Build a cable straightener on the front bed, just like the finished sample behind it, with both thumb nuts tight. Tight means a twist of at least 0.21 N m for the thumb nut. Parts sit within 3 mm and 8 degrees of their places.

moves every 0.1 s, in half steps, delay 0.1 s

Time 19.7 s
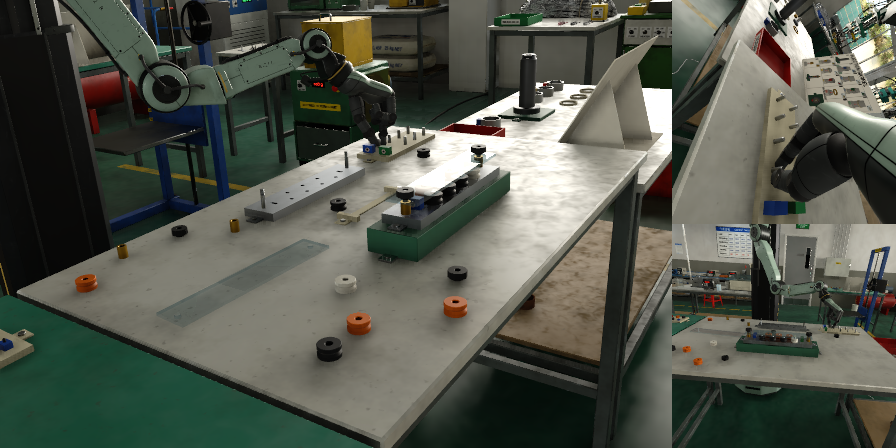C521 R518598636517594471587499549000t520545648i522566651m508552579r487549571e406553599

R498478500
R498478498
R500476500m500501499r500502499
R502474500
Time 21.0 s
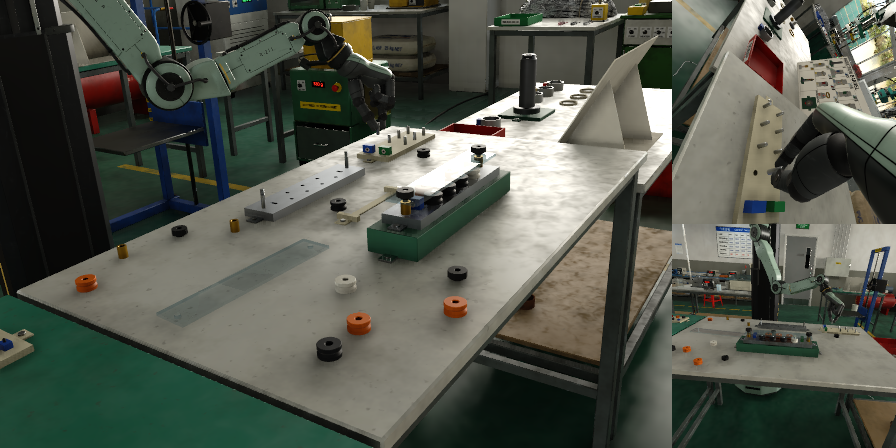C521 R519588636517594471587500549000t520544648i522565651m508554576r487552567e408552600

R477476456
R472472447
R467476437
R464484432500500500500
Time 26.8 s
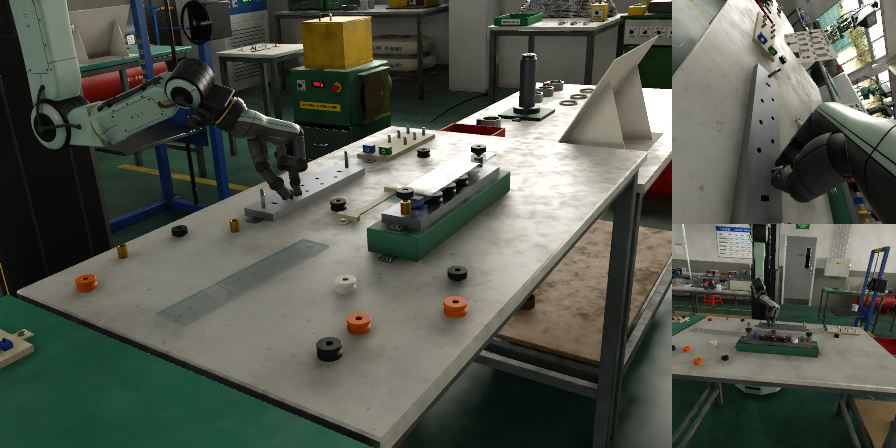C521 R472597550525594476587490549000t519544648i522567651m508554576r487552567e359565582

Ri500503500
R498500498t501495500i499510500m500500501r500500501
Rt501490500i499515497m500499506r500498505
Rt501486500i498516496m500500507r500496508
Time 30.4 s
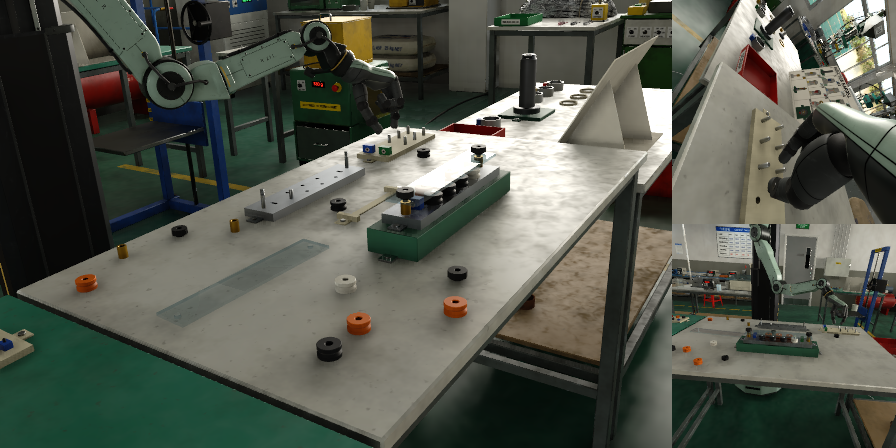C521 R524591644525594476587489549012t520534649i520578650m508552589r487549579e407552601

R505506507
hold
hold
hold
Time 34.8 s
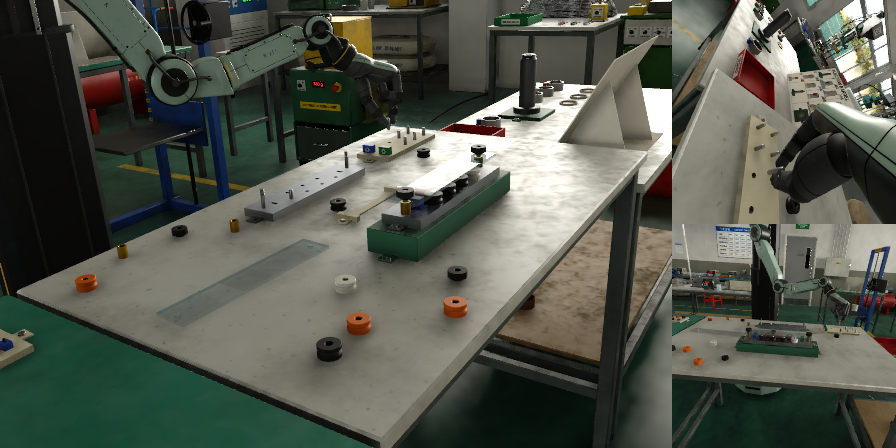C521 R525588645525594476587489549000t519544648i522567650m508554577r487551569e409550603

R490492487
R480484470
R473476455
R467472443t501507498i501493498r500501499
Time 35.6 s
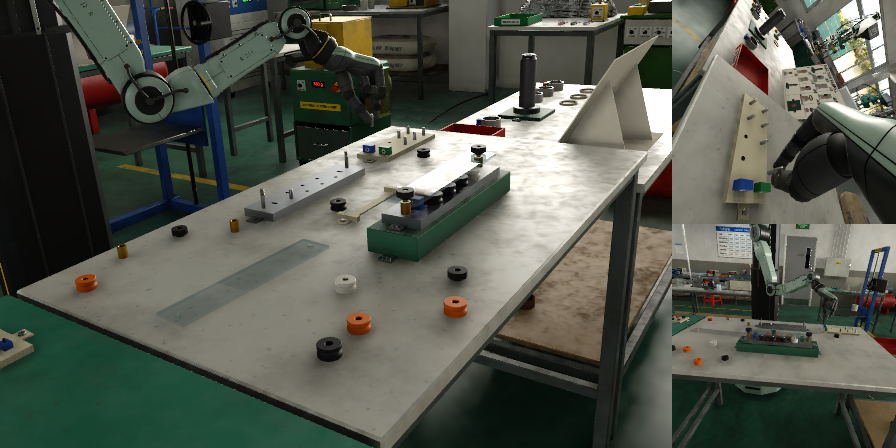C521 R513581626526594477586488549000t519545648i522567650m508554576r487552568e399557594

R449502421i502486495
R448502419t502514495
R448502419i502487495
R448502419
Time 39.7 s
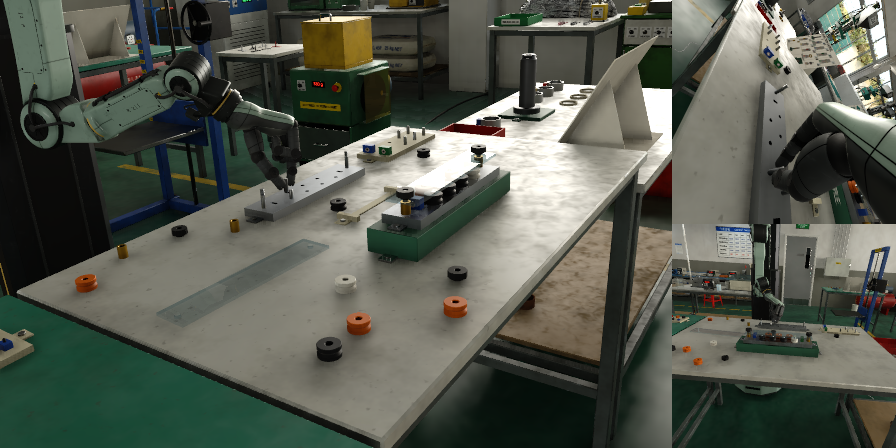C521 R469595560524594476587490549000t519545648i522566650m508554576r487552567e353564583

R500504498t502505499i501495499
Rr500500501
R500504500i501493498
Rt502507498i501491497
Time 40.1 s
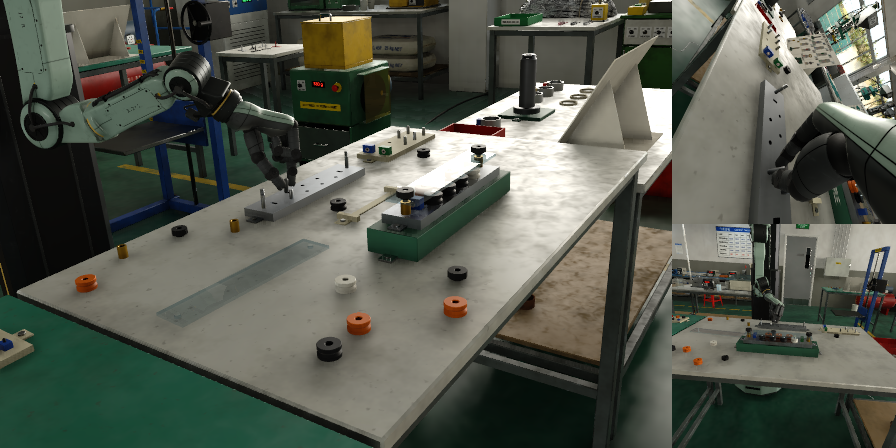C521 R469595559524594476587490549000t519545648i522567650m508554576r487552568e353564584

Rt503509497i502490496
Rt503510497i502489496r500500499
Rt503512496i502488495
Rt503513496i502486495
R500500500
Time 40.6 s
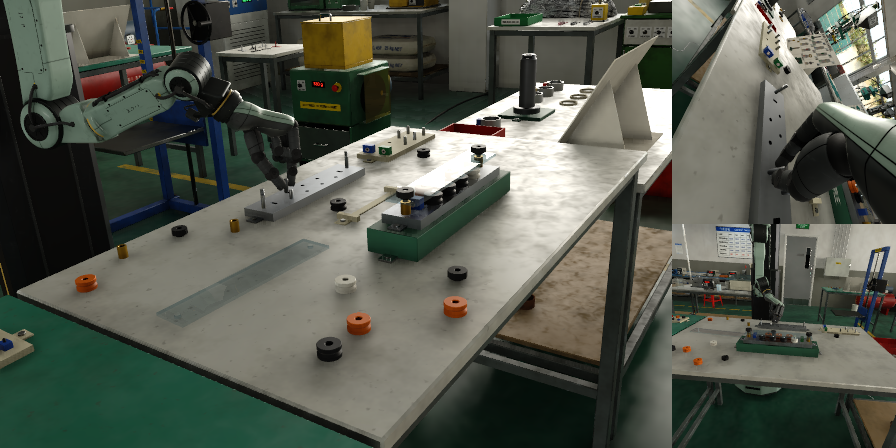C521 R469595560524594476587490549000t519545648i522566650m508554576r487552567e353564584

R500498500
R500494500
R500492500t503509498i502491497
Rt502505498i500495498
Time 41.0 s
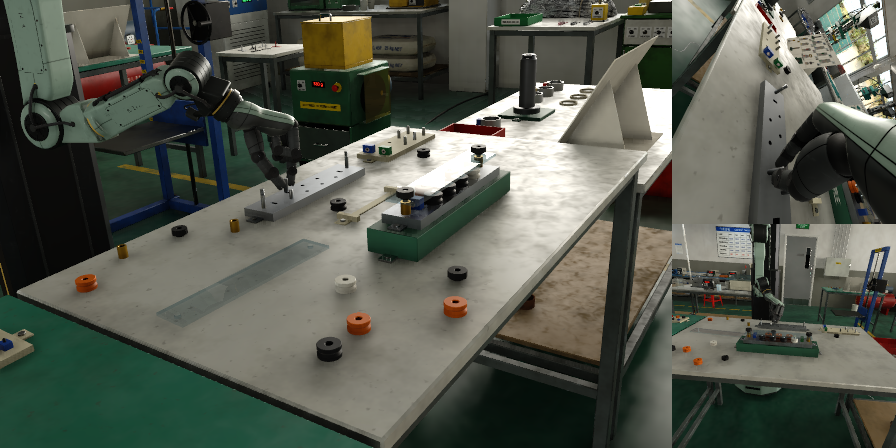C521 R469594560524594476587490549000t519545648i522566650m508554576r487552567e353564583

Ri500495498r500500501
Rt502505498m500500501
hold
hold
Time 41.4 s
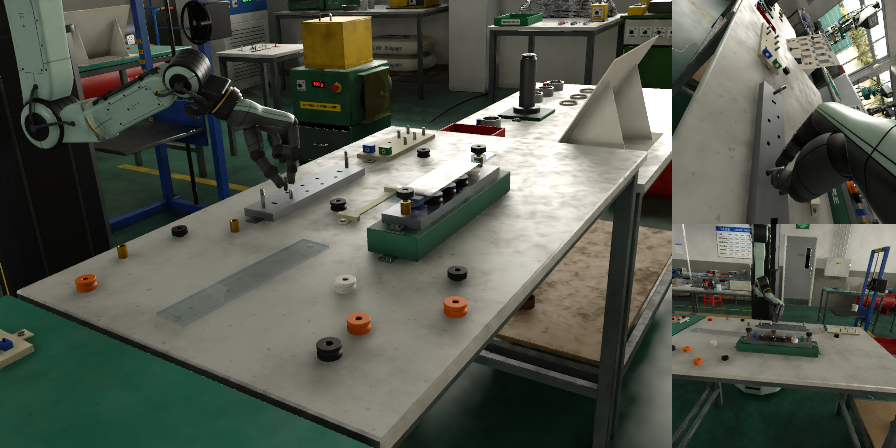C521 R469594560524594476587490549000t520544648i522567650m508554576r487552568e353564583

R500500502498500498500
R498500502496500496500
R498500502493500493500
R498500502493500493500
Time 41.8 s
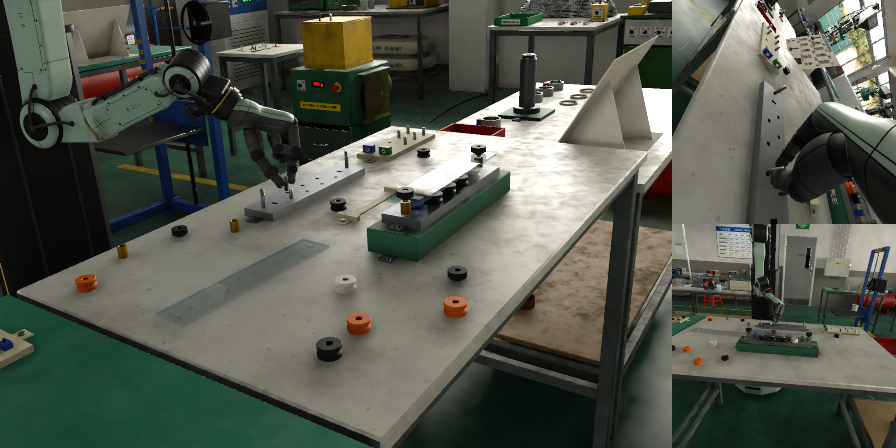C521 R469594560525593474587490549000t520544648i522567650m508554577r487552568e352564584

R498500502493500493500
R500500502491500491500
R500500500493500493500
R500500500496500496500
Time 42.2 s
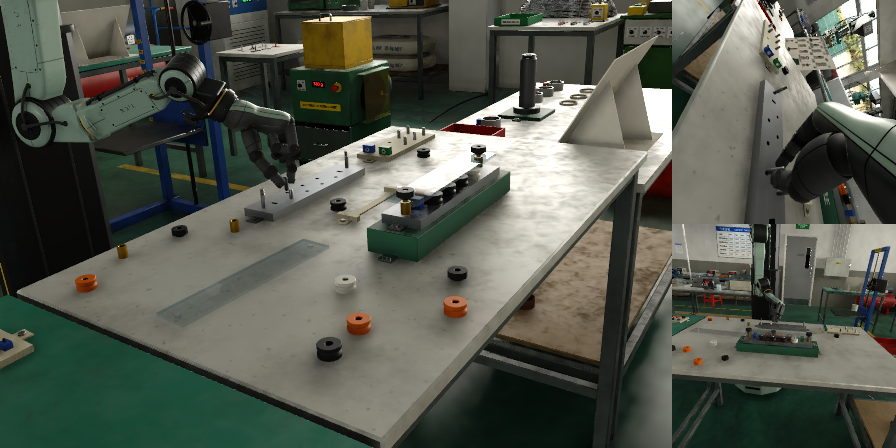C521 R469594560531590468586488549000t520544648i522567650m508554577r487552568e348564585

R498502500498500498500
Rt500505499
R500500500
hold
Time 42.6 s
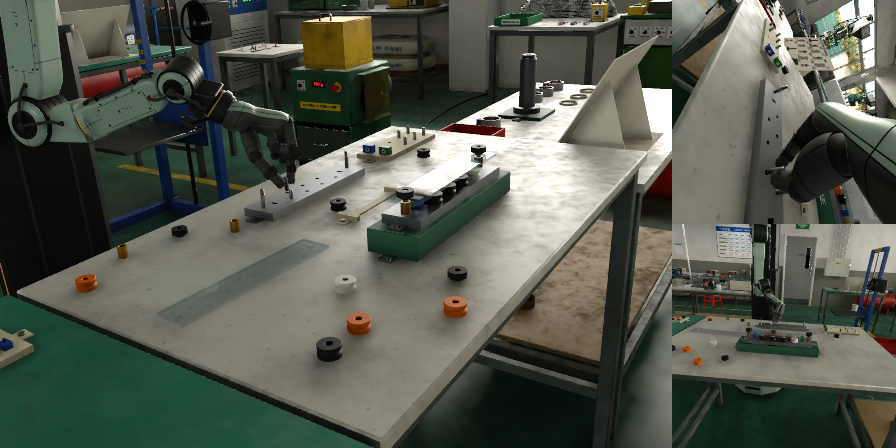C521 R469594560532589467586487550000t520544648i522567650m508554577r487552568e346563585

hold
R500502500
R502504500
R500504500
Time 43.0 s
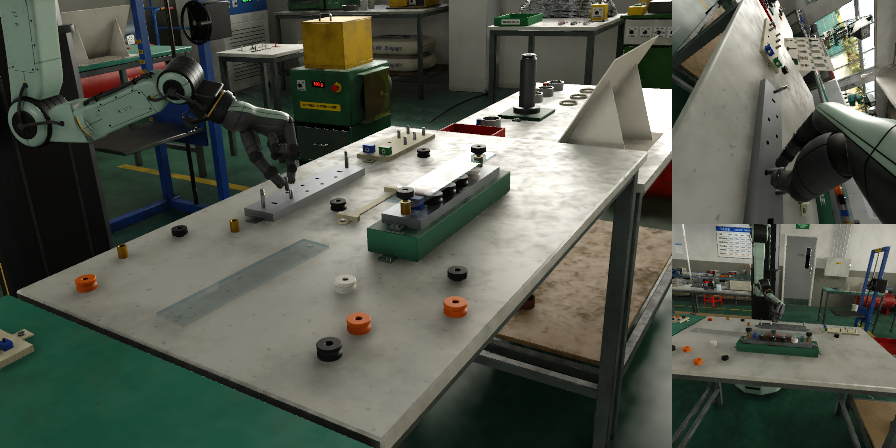C521 R469594560533589467586487550000t519544648i522567650m508554577r487552568e346563585

R500504500
R500504500
R500504500
R500504500
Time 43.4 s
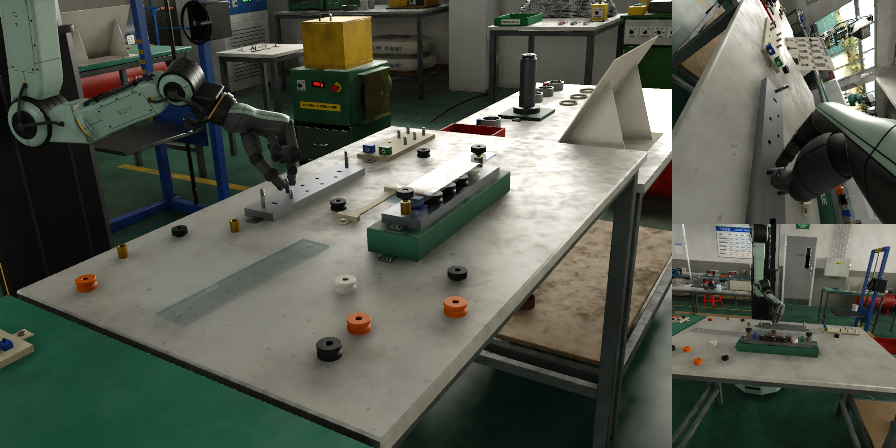C521 R469595560532589467586487550000t519544648i522567650m508554577r487552568e346563585

R500504500
hold
hold
hold
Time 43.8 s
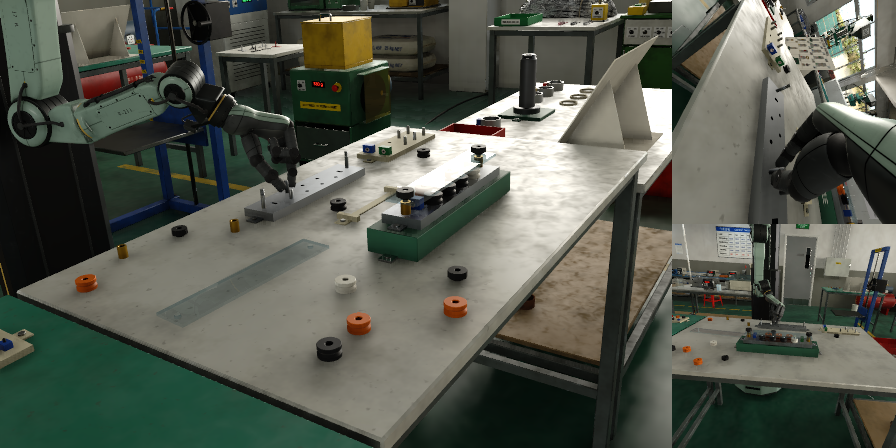C521 R469596560532589467586487550000t519544648i522567650m508554577r487552568e346563585

R500502500
R500506498
R500506500
R500506500
R500506500
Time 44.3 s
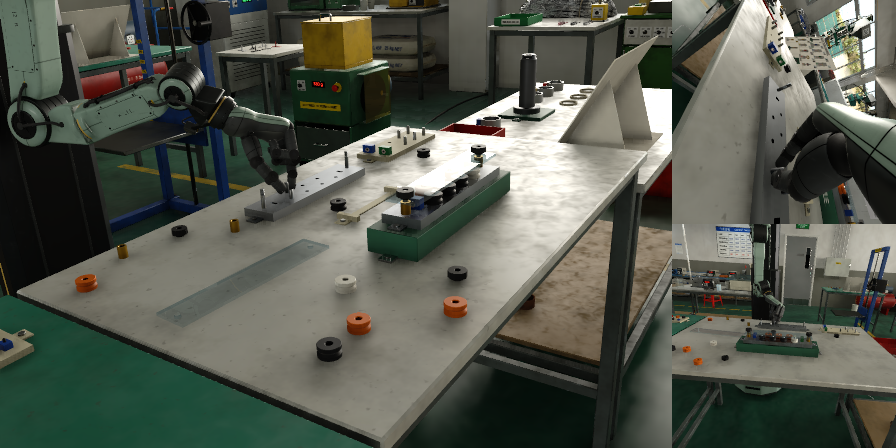C521 R469597560532589467586487550000t519544648i522567650m508554577r487552568e346563585

R500508500t501506498i501494498
Rt502508498i501492498
Rt503509498i502490497
Rt503510497i502489496m500500499
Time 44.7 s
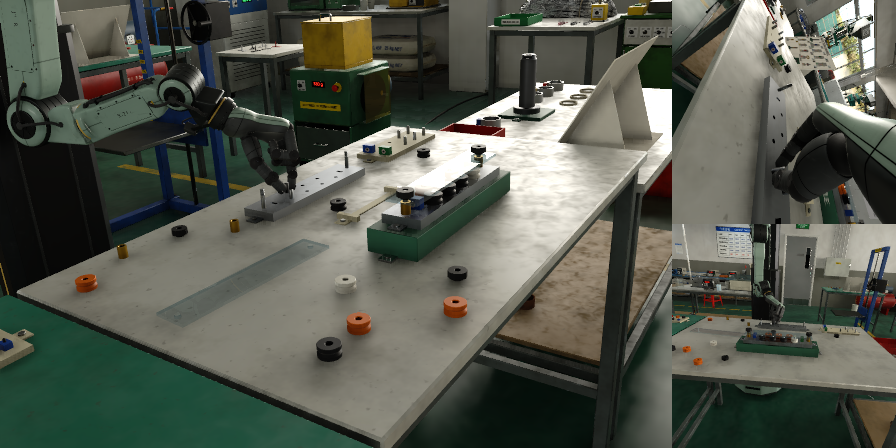C521 R469597560533588466586487550000t518545648i522567650m508554577r487552568e346563585

Rt503512496i502487495
Rt502509497i501490496
Rt501503499i501497499m500500501
R502502500t500499500i500501500m500500501
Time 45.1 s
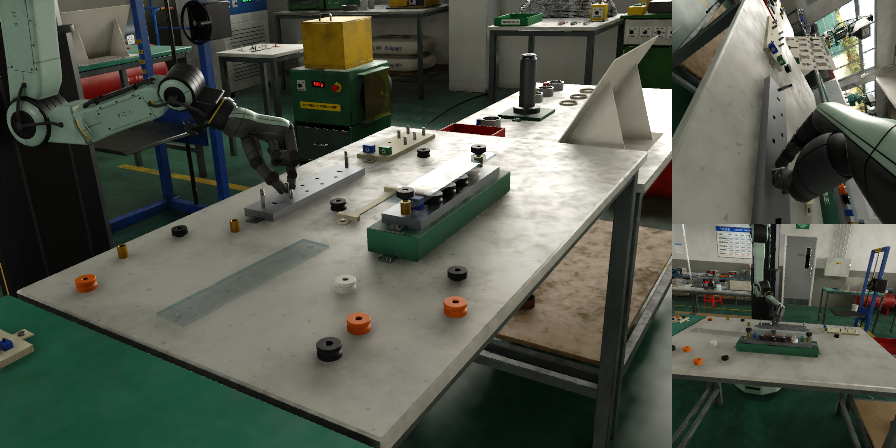C521 R469597560533588466586487550000t518545648i522566650m508554576r487552568e346563585

hold
Rt501499500i500501500
Rt501498500i500501500
R498500498t501496500i500503500
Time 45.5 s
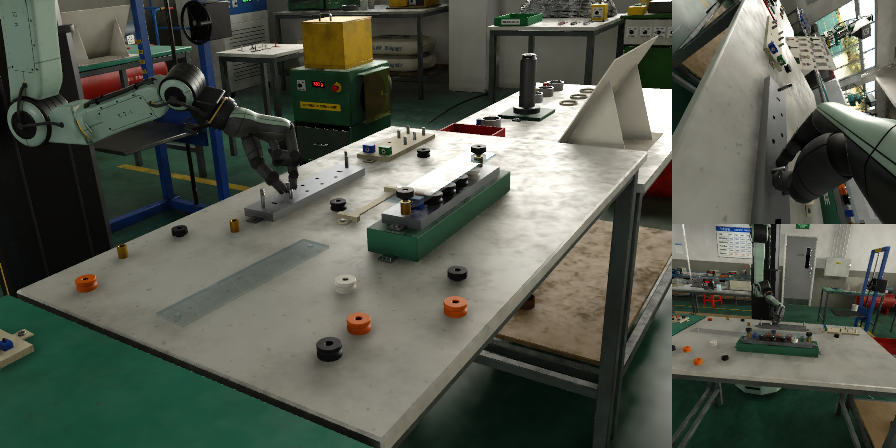C521 R469597560532588467586487550000t517544648i522568650m508554577r487552568e346563585

R500494498t501491501i499508500m500500502r500499503
R500490500t502488501i499509500m500501505r500499506
R500484500t502493501i499506500m500499508r500499506
R500480500t501498500m500499504r500499506
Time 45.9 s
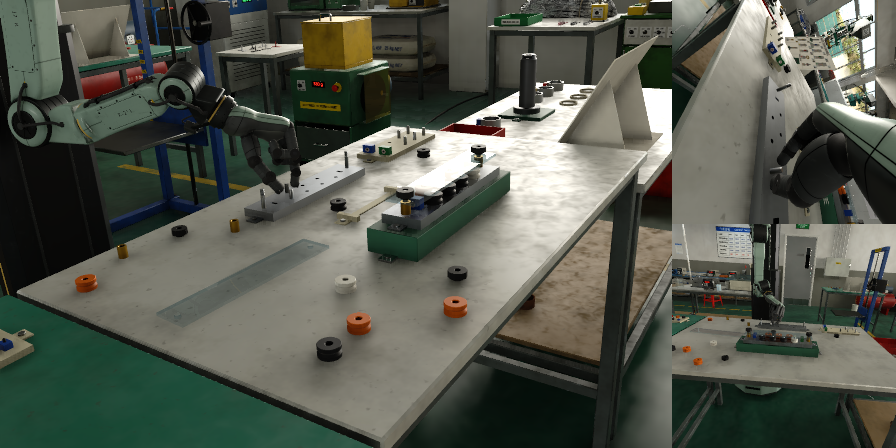C521 R469596560532589467586487550009t518536648i521575650m508554579r487551571e346563585

R500480500m500498506r500498505
R502482500m500499505r500498505
Rt500501500
R500498500m500500503
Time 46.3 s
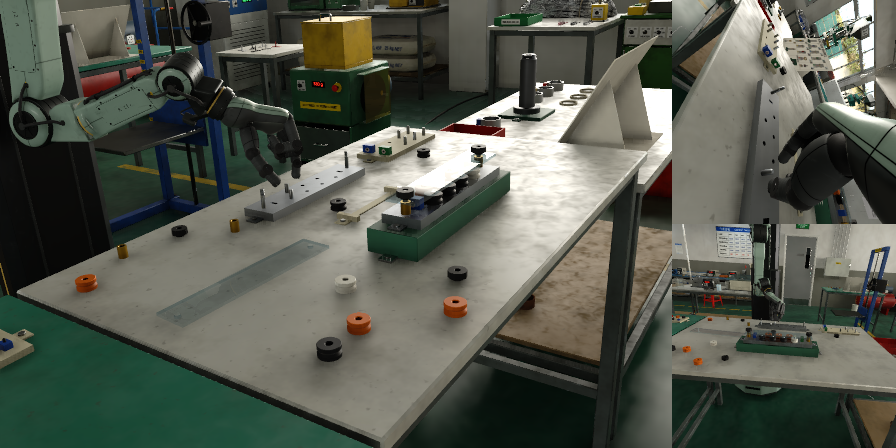C521 R469592560533588467586487550011t519534648i521578650m508552587r487549578e347563585

hold
Rm500501501
R500498502
R509490511504500504500
R519478522509500507500
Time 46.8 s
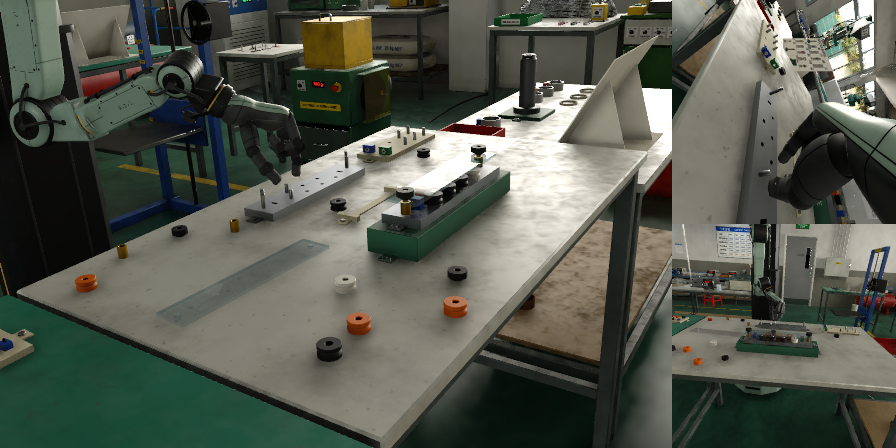C521 R470591560532589467586487549011t520535648i521578650m508553590r487548580e347564585

R528470537513500509500
R534468552513500511500
R542478564509500507500
R546492569
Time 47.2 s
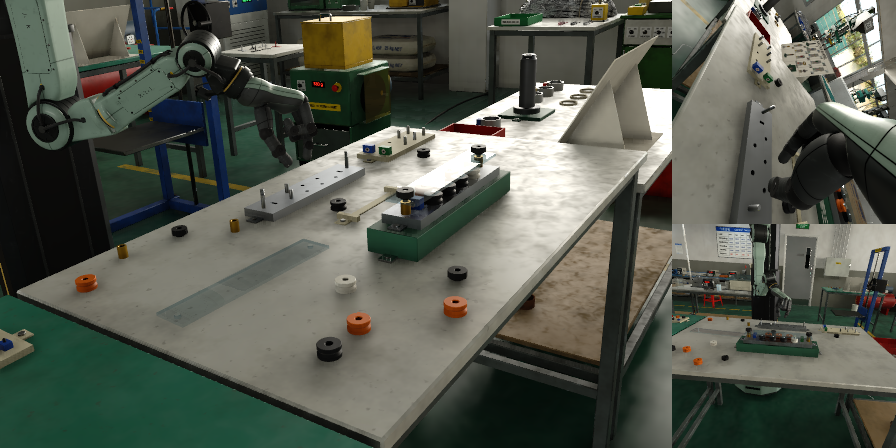C521 R476585570526593475587489548011t519535648i521578650m508553590r487548580e357565581

R549498573
R551498575
R551498577
R551498577
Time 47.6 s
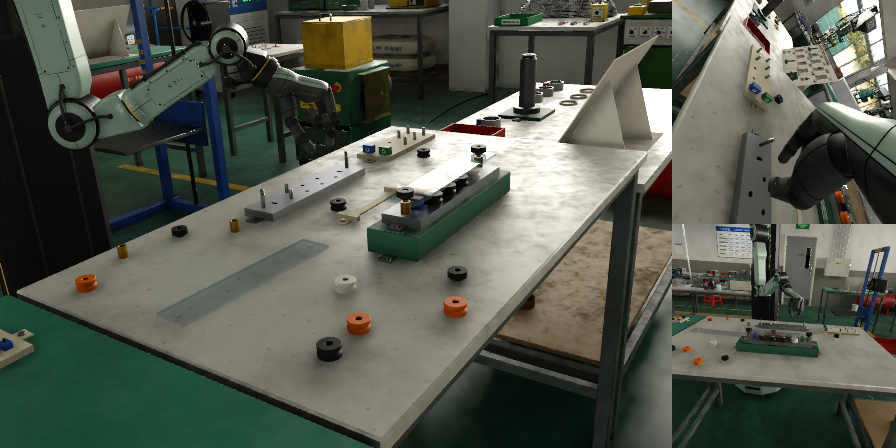C521 R487584587525594475587489548011t520535648i521578650m508553590r487548580e367565580

R549500577
R547502577502498500500
R547500575
R549498573
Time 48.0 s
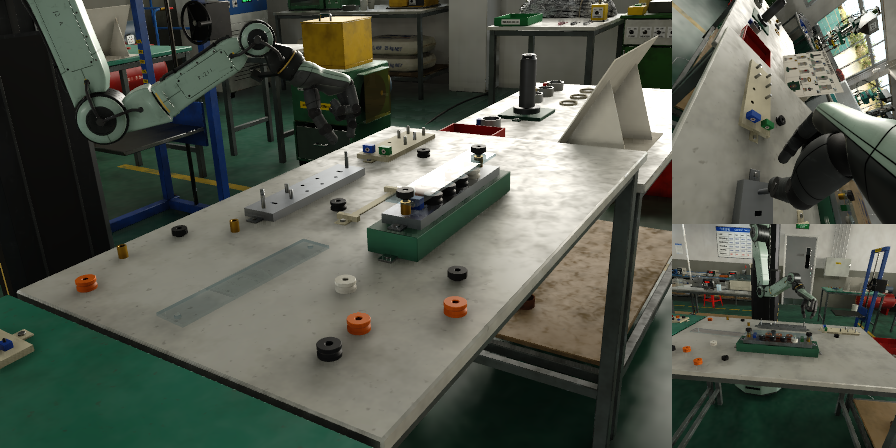C521 R498585604525594476587489548011t520535648i521578650m508553590r487548580e379563583

R549498575
R549498575
R549500575
R549500577
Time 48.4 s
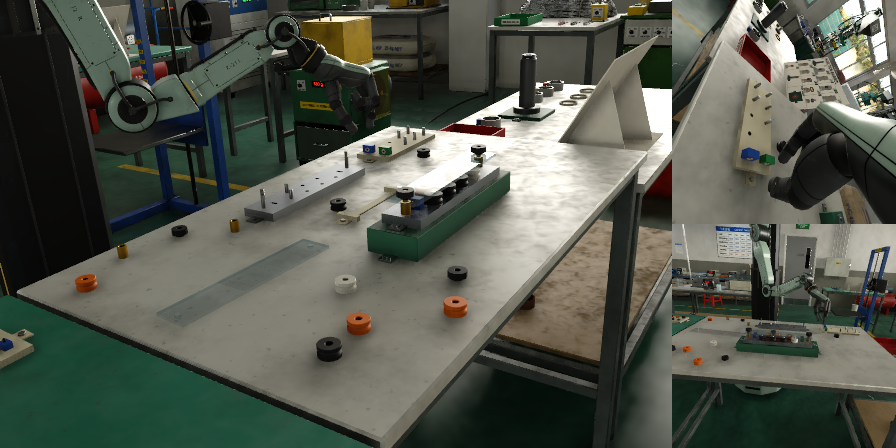C521 R510584621525594476587489548011t520535648i521578650m508553590r487548580e392560589

R549500577
R549500575
R547500573
R546500571
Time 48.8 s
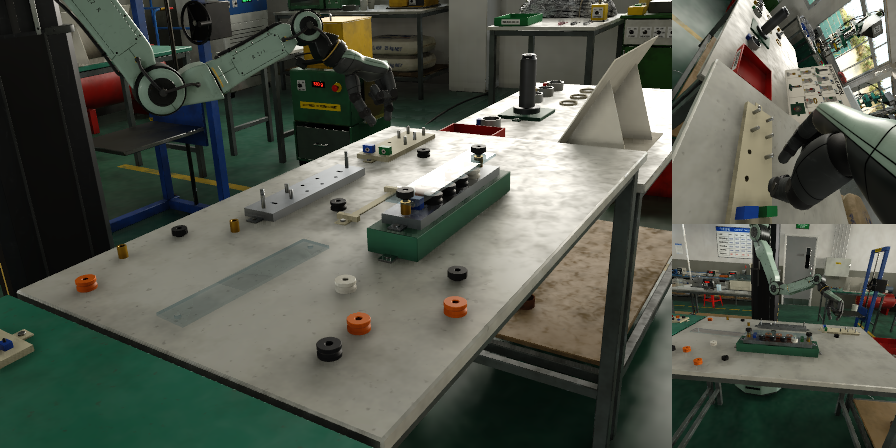C521 R521584638525594476587490548011t520535648i521578650m508553590r487548580e404554598

R544510563
R536522554
R527530541
R519532528
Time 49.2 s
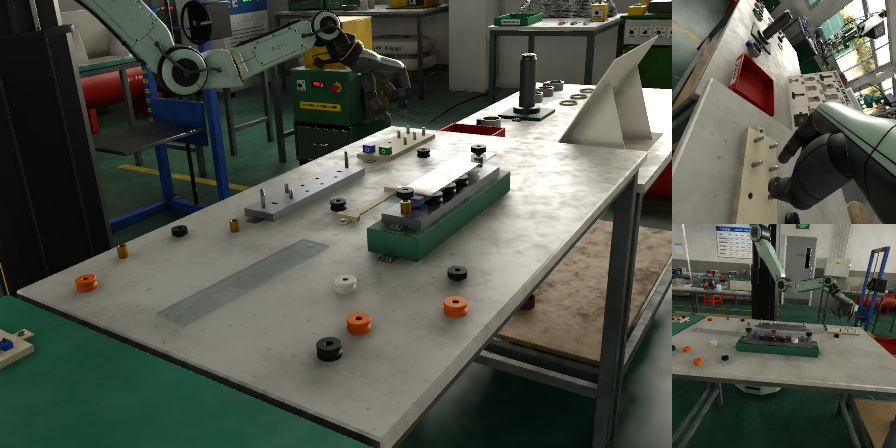C521 R529588652525594476587490548011t520535648i521578650m508553590r487548580e414546607

R510526513
R502516502
R500508496
hold
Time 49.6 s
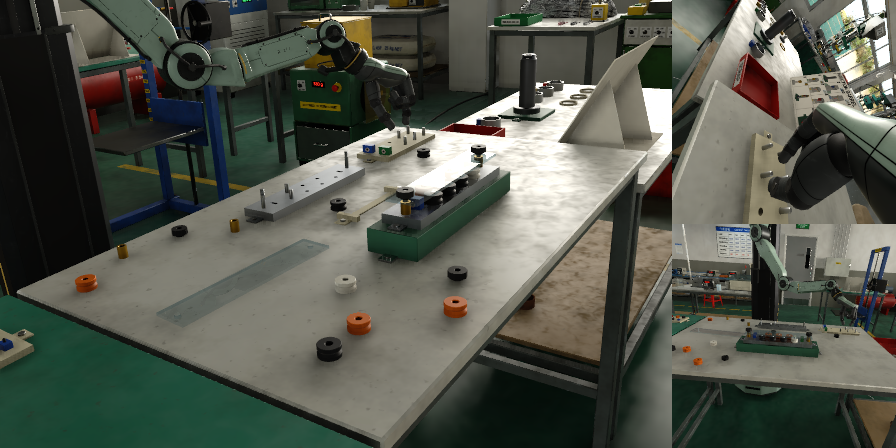C521 R531592655525594476587489549011t520535648i521578650m508553590r487548580e416544609

hold
hold
R500510500
R500520500
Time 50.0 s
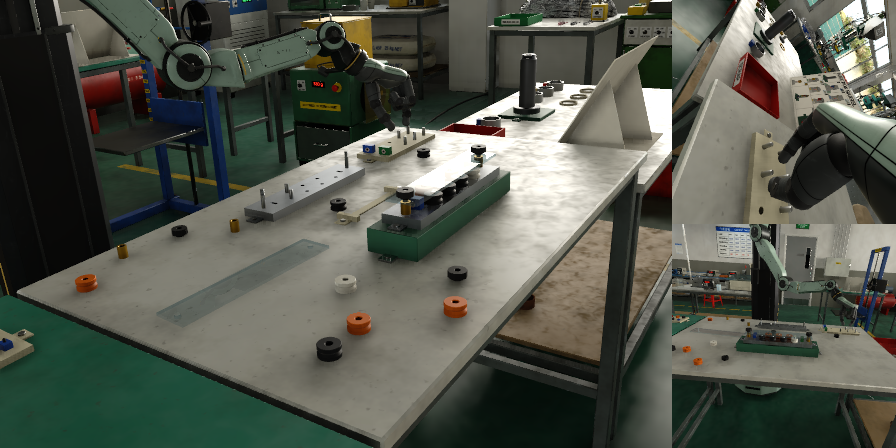C521 R531593654526594476587489549011t520535648i521578650m508553590r487548580e416544609

R500524500
R500520500
R500512498
hold
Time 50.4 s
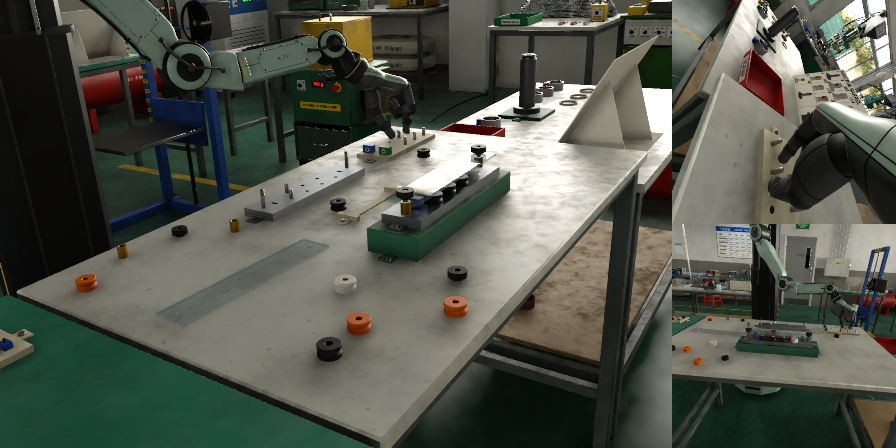C521 R531598654525594476587489549011t519535648i521578650m508553590r487548580e416544609

hold
R500502500
Rt500501500i500499500
Rt500504500i500495500
hold
Rt500504500i500495500
Rt501504500i501495500
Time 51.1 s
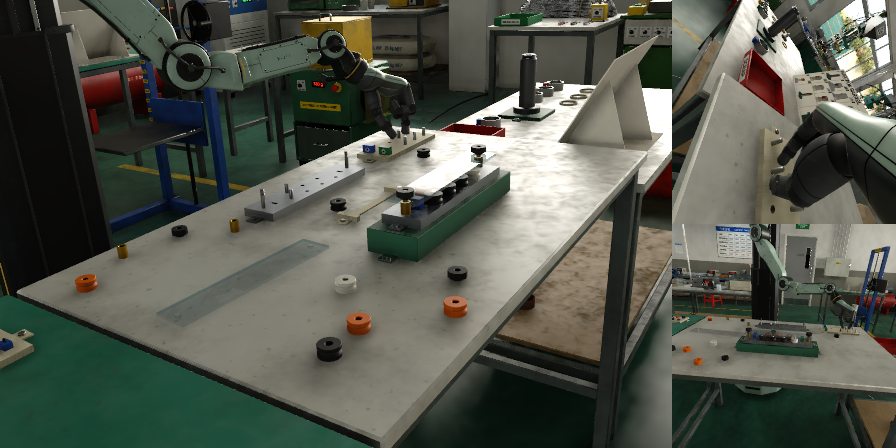C521 R531598654525594476587489549006t519538648i521573650m508553590r487548580e416544609

Ri501495500
Rt501504500i501495500
Rt500504500i500495500
Ri500495500
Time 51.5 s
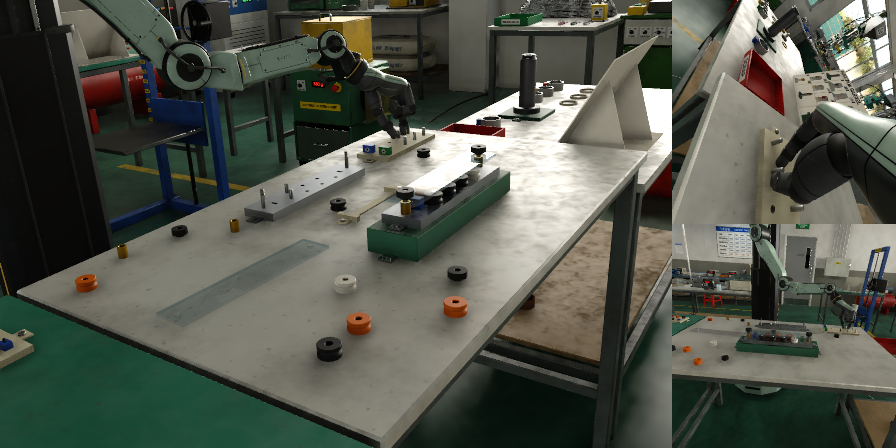C521 R531598654525594476587489549000t519542648i522568650m508553590r487548580e416544609

Rt500501500i500497499
Rt501507498i501492497m500500498r500500498
Rt502510497i502490496m500499496r500500496
Rt501506498i501494498
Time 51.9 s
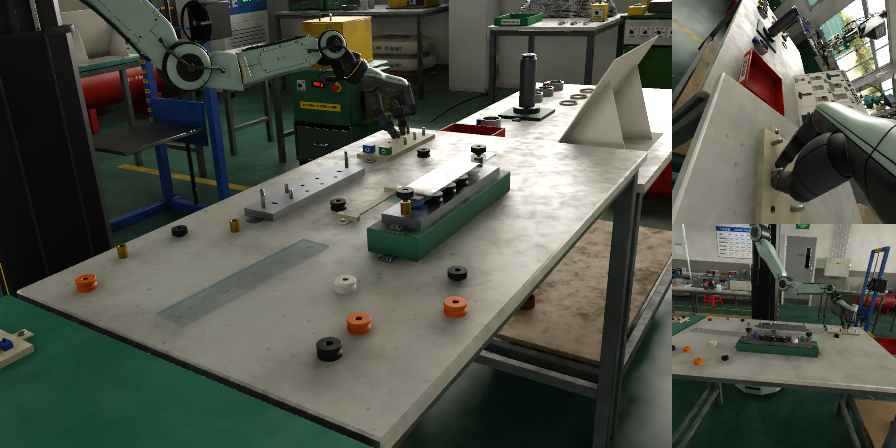C521 R531598654525594476587489549000t519543649i522566650m508553589r487548579e416544609

Rt501507498i501493498m500500496r500500496
Rm500500496r500500497
Rm500500496r500500497
Rm500500496r500501497
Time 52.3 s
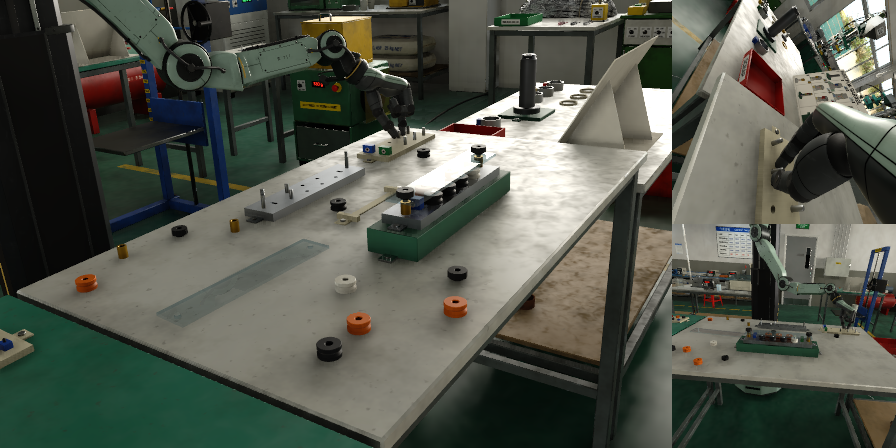C521 R531598654525594476587489549000t519543648i522566650m508552583r487548574e416544609

hold
R500498498m500500497r500501497
R500494498
R500488500t502507498m500501497r500501498
